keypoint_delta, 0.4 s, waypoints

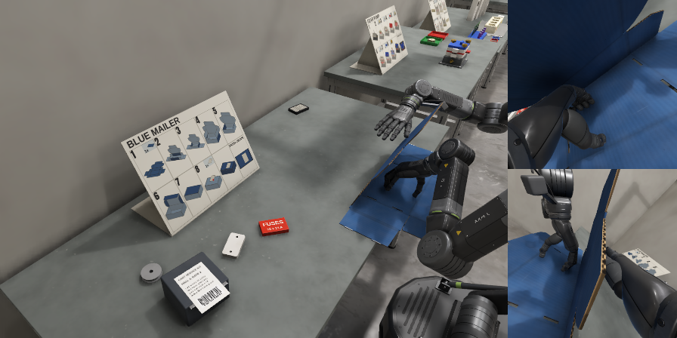R 496 669 1051, -28 91 -32, -58 -43 -70, 29, tips 56 104 74, 27 144 97, 4 153 102, -18 145 97, -40 123 85. L 501 752 903, 0 100 1, 80 1 -60, 65, tips 15 -7 124, 21 -87 125, 4 -87 125, -12 -88 122, -27 -88 110. Base. Camera 1550, 0 60 80, 100 -1 0

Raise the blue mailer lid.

R494498505503501504498497498t501500500i500500500m500500500r500500500 L497509500511497491496502501t501502500i500500500m498486502r500501500l500498500 B500500500
